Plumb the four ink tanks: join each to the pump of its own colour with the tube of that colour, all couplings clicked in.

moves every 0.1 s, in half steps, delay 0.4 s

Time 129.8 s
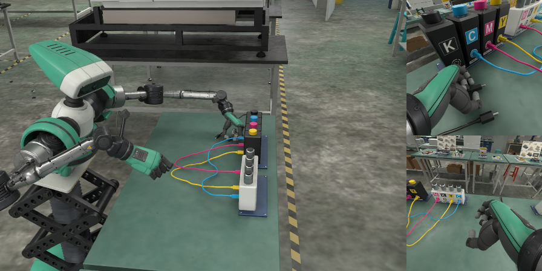C529 R461678520519584551593500465019t517523606i517571607m506544574r490541566l478539560e352669481 L528736663475587457414500551009t518471606i518437607m506457574r490460566l479461560e437692706

Lt500489495i502511494m500500497r500500497l500499498
Lt501482490i503517489l501500497
Lt501482490i503518489m500500497r500500497l501499497
Li503516491m500500497r500500497l501499497
Lt501482491m500500497
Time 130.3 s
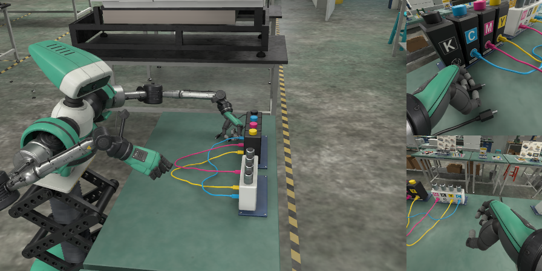C529 R461678520519584551593500465019t517523606i517571607m506544574r490541566l478539560e352669481 L527736664475587457414501551004t518468607i518441608m506457574r490460566l479461560e436692706

Li502517491m500500497r500500497l500500498
Lt501482490m500500497r500500497l500500498
L502506500
L502498500i503517490m500500497r499499497l500499498
L502486500
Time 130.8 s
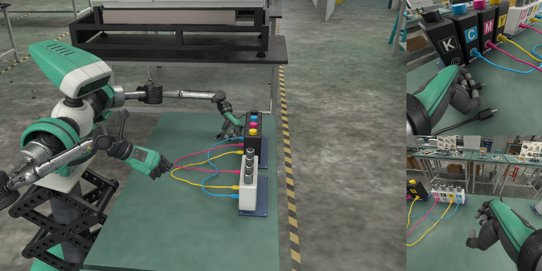C529 R461678520519584551594500465019t517523606i517571607m506544574r490541566l478539560e352669481 L527736664475587457414500551001t519466605i519443606m506456569r491460561l479460555e436692706

L498464502
L492440502t502486492i503513492m500499498r500499499l500499498
L478424503t502490495i502509495r500499498
L466420504t502492496i502508496r500499499e474468539
L456440506t502490495i502510495m500499499r500498499
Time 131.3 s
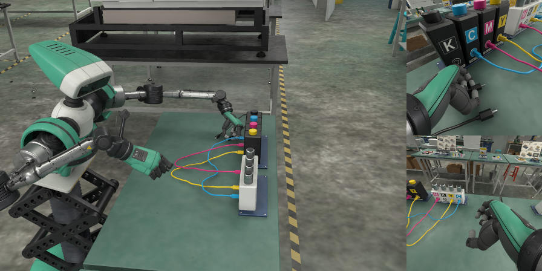C529 R461679520519584551593500465019t517523606i517571607m506544574r490541566l478539560e352669481 L527735664475587457414500551001t517466606i519443607m506456565r490459557l479459552e436691706

L456464506t502488493i502512494
L472484504t502486492i502513493
Lt502484490i501515491
L498500500t502485491i500514492
Lt502490494i502510495
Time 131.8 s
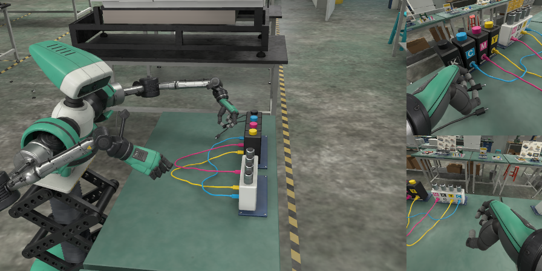C529 R461678520519584551594500465019t517523606i517571607m506544574r490541566l478539560e353669481 L521718665475587457414500550002t518466607i519443607m506455563r490458556l478458550e431685714

Lt502492496i500508496
hold
hold
hold
hold
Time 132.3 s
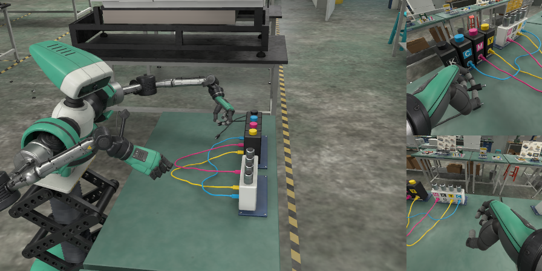C529 R461678520519584551593500465019t517523606i517571607m506544574r490541566l478539560e353669481 L517717665475587457414500551002t517466606i520443607m506455562r490457555l478458550e428685717

B500497500
B500489500
B500477501
B501465501
B501454501
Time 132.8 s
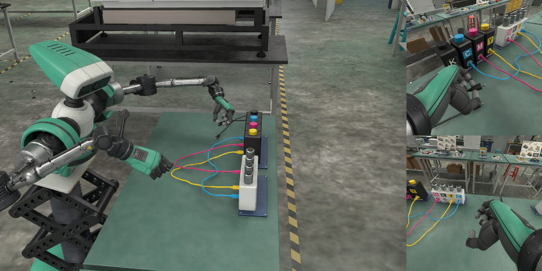C529 R461678520519584551593500465019t517523606i517571607m506544574r490541566l478539560e353669481 L517717665475587457414500551003t518467607i518443607m506455562r490457555l478458550e428685717

B501446501
B501441501
B502439501
B501439501
B501442501
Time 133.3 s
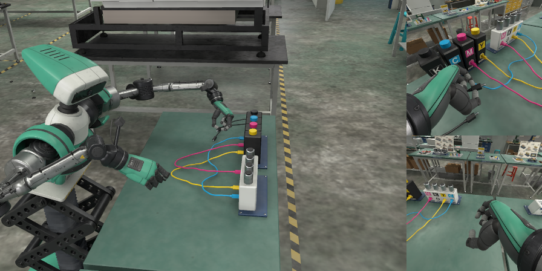C529 R459678504519584551594500465019t517523606i517571607m506544574r490541566l478539560e351669467 L515717649475587457414500551003t518467607i518443607m506455562r490457555l478458550e426685704

B501448501
B501457501
B501467501
B501479501
hold
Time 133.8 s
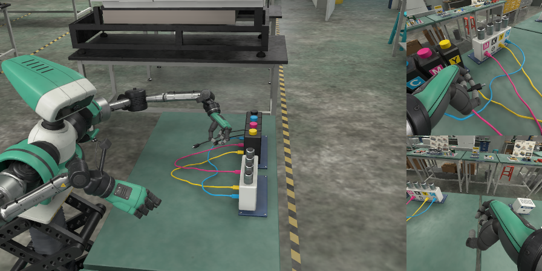C529 R456679473519584551594500465019t517523606i517571607m506544574r490541566l478539560e347669436 L510716619475587457414500550003t518467607i518443607m506455562r490457555l478458550e421685673

hold
hold
hold
hold
hold
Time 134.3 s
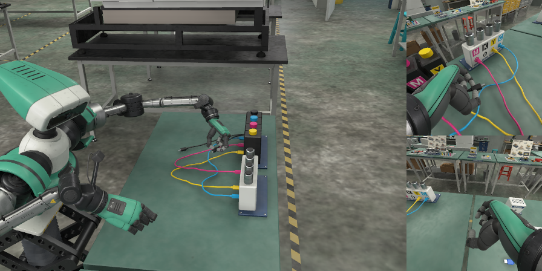C529 R455679461519584552594500465019t517523606i517571607m506544574r490541566l478539560e346669422 L509716607475587457413500550003t518467607i518443607m506455562r490457555l478458550e419685659

hold
hold
hold
Lt501491495i502507497
hold
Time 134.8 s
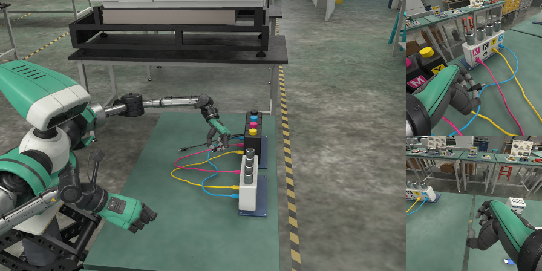C529 R455678461519584551594500465019t517523606i517571607m506544574r490541566l478539560e346669422 L509717607475587457413500550003t518467607i518443607m506455562r490457555l478458550e419685659

L494498496500494500500t500492495i501506497
L486494491500486500500t501493496
L481494489500476500500i500505498
L481496485502468500500t501494496
L483498481502464500500
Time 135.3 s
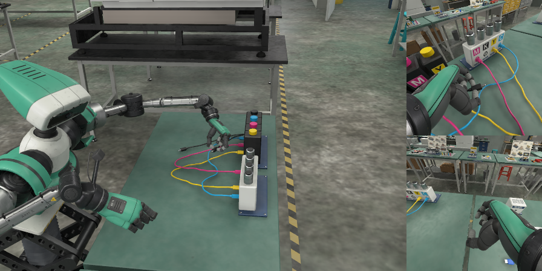C529 R455678462519584551594500465019t517523606i517571607m506544574r490541566l478539560e346669422 L509717608475587457413500550003t518467607i520443608m506455562r490457555l478458550e419685659

L487498479500462500500i501506497
L489498477500462502500t501493496i501507497
L489498475500460502500t501492495i501508496
L489500473502460500500t501491495i502509496
L489502473502462500500t501490494i502510495
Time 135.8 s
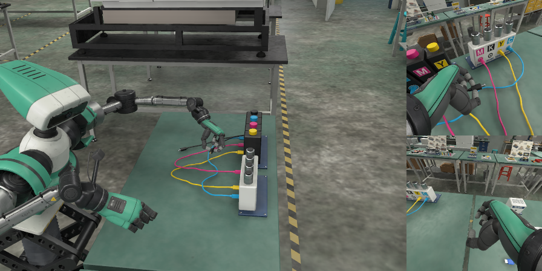C529 R455678462519584551594500465019t517523606i517571607m506544574r490541566l478539560e346669422 L505716604487587453403500526003t518466606i519442608m506455562r490457555l478458550e411683665

L492502469500462502500t501489494
L494504468500460502500
L494506466500460502500
L494506466500460502500
L496506466500460502500e535502476
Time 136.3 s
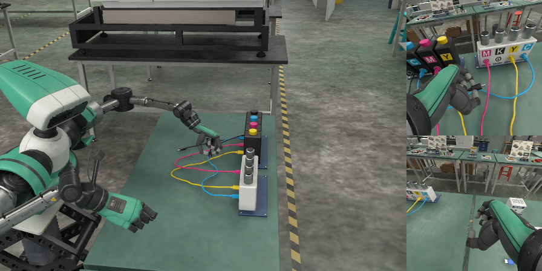C529 R455678462519584551594500465019t517523606i517571607m506544574r490541566l478539560e346669422 L503716597503588452400499491002t518466606i519442608m506455562r490457555l478458550e407681668

L498504466502462502500t502491495
L500504466502462502500t502490495
L500508468500460502500
L502510468500460502500
L504510468500462502500t501491496i501509496
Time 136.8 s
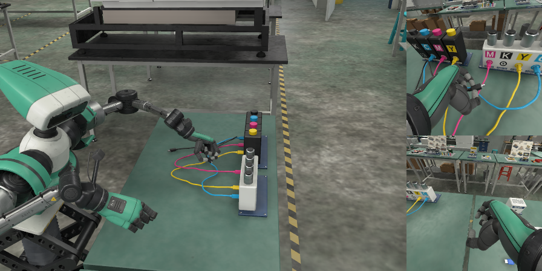C529 R455678462519584551594500465019t517523606i517571607m506544574r490541566l478539560e346669422 L503718588519588456410497456002t517466606i519442608m506455562r490457555l478458550e413683664

L504510466500462502500t501490495i502510495
L506510466502460502500t501491495i502509495e549504439
L508508468502460502500t501495497i501506497e548502435
L510508470500462500500t501494497i501507497e542504434
L510510472500462500500t501495497i501506497
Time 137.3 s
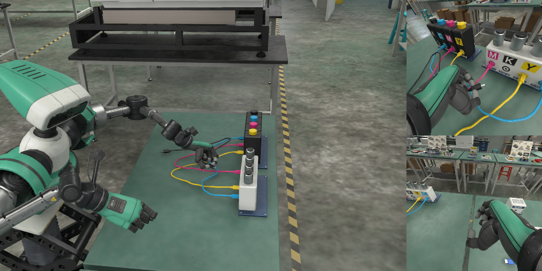C529 R455678462519584551594500465019t517523606i517571607m506544574r490541566l478539560e346669422 L504720580531588464430496428002t518466606i518442608m506455562r490457555l478458550e425685653

L511510475500462502500t501496498i501505498
L511512477500460502500
L513512479500460502500
L519510481500470500500
L527508485500484500500
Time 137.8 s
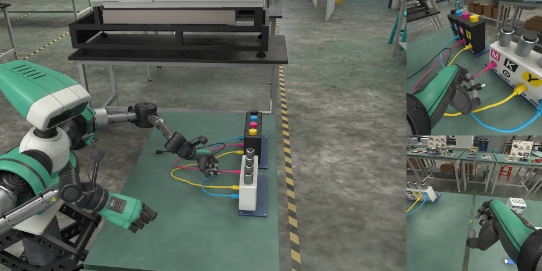C529 R455678462519584551594500465019t517523606i517571607m506544574r490541566l478539560e346669422 L506722573541588478460495408003t518466606i519442608m506455562r490457555l478458550e436687637

L527506491500494500500
L520502495
L512500497500498500500
L506500498
hold
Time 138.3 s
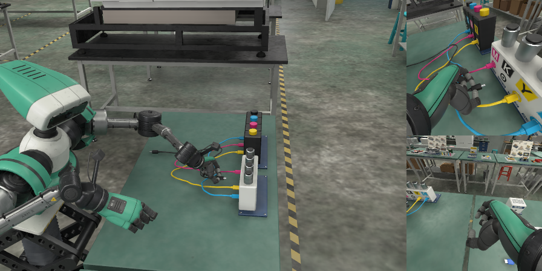C529 R455678462519584551594500465019t517523606i517571607m506544574r490541566l478539560e346669422 L512725569544589488485495401003t518466606i519442608m506455562r490457555l478458550e442689621

hold
L500500502
hold
hold
L502498500
L516500501
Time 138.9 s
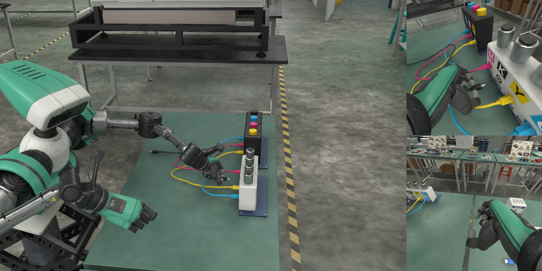C529 R455678462519584551594500465019t517523606i517571607m506544574r490541566l478539560e346669422 L514726568544589489486495401003t518466606i519442608m506455562r490457555l478458550e443689618

L532500500500498502500e505488478
L538500500e508486472
L532498498500498502500i501506497
L524500497t501494497i501507496
L516498497t501495498i501506497
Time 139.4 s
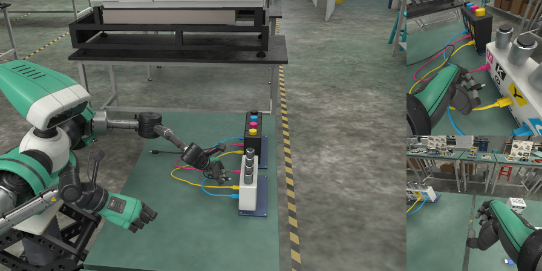C529 R455678462519584551594500465019t517523606i517571607m506544574r490541566l478539560e346669422 L517726568544589489486495401003t518466606i519442608m506455562r490457555l478458550e443689617

L510500499t500496498i500505497
L508500498
L508500500t501496498
L506500500
L506500498
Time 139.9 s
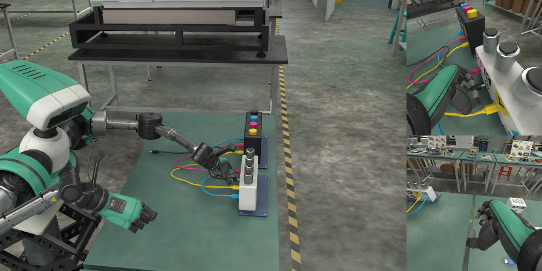C529 R455678462519584551594500465019t517523606i517571607m506544574r490541566l478539560e346669422 L524726568542590490487494401003t518466606i519442608m506455562r490457555l478458550e444686611

L506498500
L504498500
Lt501495497i501506497
Lt502493497i501507497
Lt502492496i501508496
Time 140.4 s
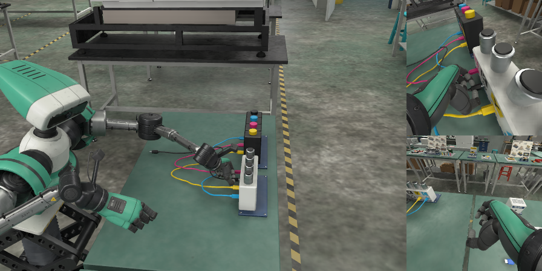C529 R455678462519584551594500465019t517523606i517571607m506544574r490541566l478539560e346669422 L525726567543590490487495401003t517467606i518442608m506455562r490457555l478458550e444686610

Lt502490494i502511494m500500501r500500501l500500501
L504498498500496504500t503484491i503515491
L506496496502490508500t504482489i504517489
L510494495502488508500t504481489i504518489
L514494495502490506500
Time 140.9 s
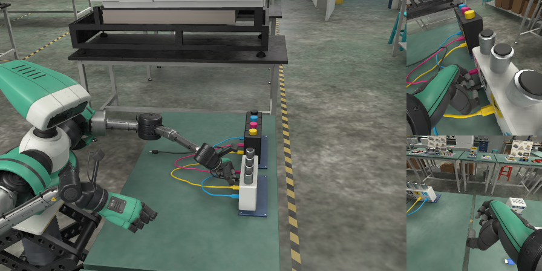C529 R455678462519584551594500465019t517523606i517571607m506544574r490541566l478539560e346669422 L525726567543590490487495401003t517466606i518443607m506455562r490457555l478458550e444686609

L516496495500492502500
L516498495500494500500
L514498497500496500500
hold
L508496500500502498500
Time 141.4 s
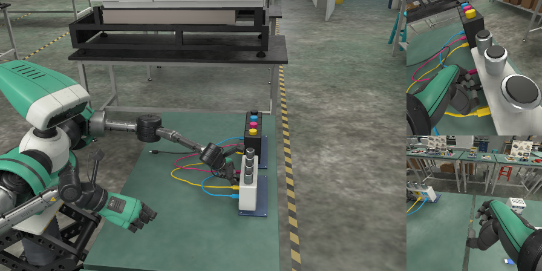C529 R454678462519584551594500465019t517523606i517571607m506544574r490541566l478539560e346669422 L527726567538592494495495400001t515465606i518443607m506455563r490457556l478458551e445685602

L504496500500506498500
hold
hold
hold
Lt503490495i502510495
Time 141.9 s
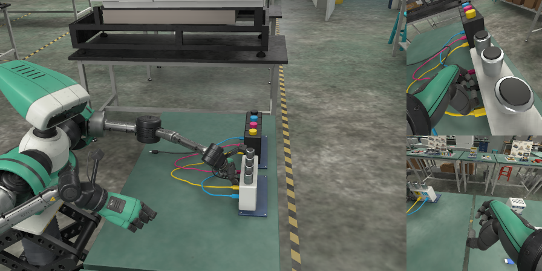C529 R454678462519584551594500465019t517523606i517571607m506544574r490541566l478539560e346669422 L528726566539592494496495400001t515465606i518443608m506455563r490457556l478458551e444684599

Lt500500499i500501500
Lt500501500i500499500
Lt500502500i500499500
Lt501503500i500499499
Lt501503501i500498499
Lt501508501i499491499m500501504r500502503l501502502
Lt501508500i499489500m500502507r500501504l500501503
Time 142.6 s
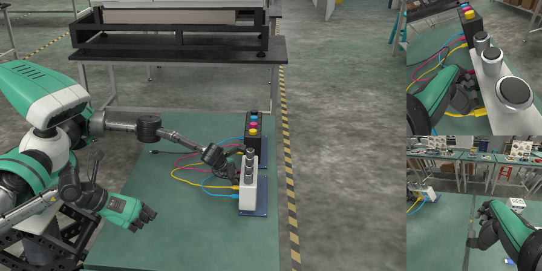C529 R454678462519584551594500465019t517523606i517571607m506544574r490541566l478539560e346669422 L528725566539592494495495400003t515466606i518441608m506455563r490457556l478458551e445684600

Lt501507500i499492500m500502508r500502506l501502505
Lt501506500m500500506
Lt501506501i499497501m500500504r500500503l500500502
Li499496501r500500502l500500502
Lt500506501r500500502
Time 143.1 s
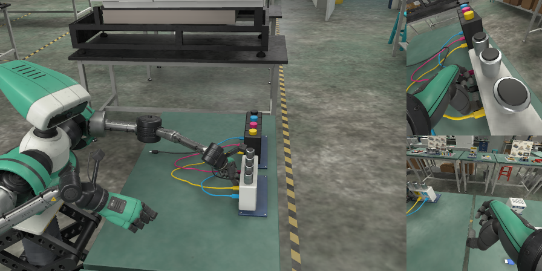C529 R455678462519584551594500465019t517523606i517571607m506544574r490541566l478539560e346669422 L528725566539592494495495400013t516473606i518434607m506456567r490458559l478459553e445684600

Lt500506501m500500501l500500502
L498500500i499496501r500500502
L498496500t500506501r500501501l500500501
L496486500500500502500i499496501r500501501
L494474500l501501501
